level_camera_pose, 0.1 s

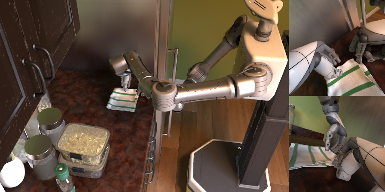R -24 1171 1269, -65 74 16, -50 -58 64, 0, tips 22 48 87, 20 45 131, 7 47 80, -11 43 71. L -90 1149 1291, -2 99 -13, -15 -13 -98, 22, tips 15 -32 134, 24 -70 135, 7 -70 135, -11 -70 131. Camera 2099, 1 69 73, 100 -1 0
R494793567435574516450442564000t500500500i500500500m500500500r500500500 L478787573498599487485487402022t500500500i500500500m500500500r500500500

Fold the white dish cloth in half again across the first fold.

Ri499501500m500500501 L477783572499599487485487402022
